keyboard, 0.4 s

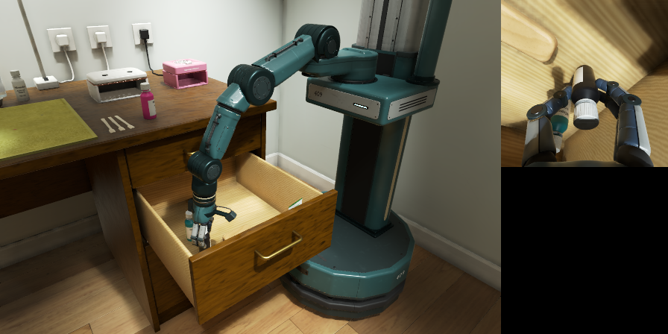R -135 607 726, -9 100 1, -29 -1 -96, 27, tips 0 -21 122, 10 20 123, -10 20 123. Camera 1062, 0 47 88, 100 1 0

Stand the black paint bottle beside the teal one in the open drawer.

> d1 r7 s1 z2 thumb 0 -11 3 index 0 10 2 middle 0 9 2
